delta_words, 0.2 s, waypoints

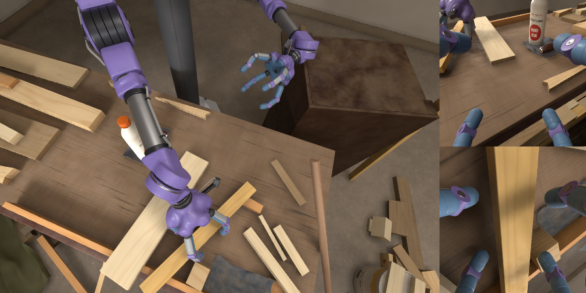R -34 704 33, 27 88 -38, -9 -37 -92, 115, tips 0 -68 178, 64 0 179, 0 67 178, -64 -1 179. L 146 598 526, -77 15 -62, -54 -66 52, 136, tips 0 77 179, 78 0 178, 0 -78 179, -78 0 179. Camera 1500, 3 90 43, 100 -3 0

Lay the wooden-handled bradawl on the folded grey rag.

R right 0 close 5t500503500i501500500m500499500r499500500 L right 0t500500500i500500500m500500500r499500500
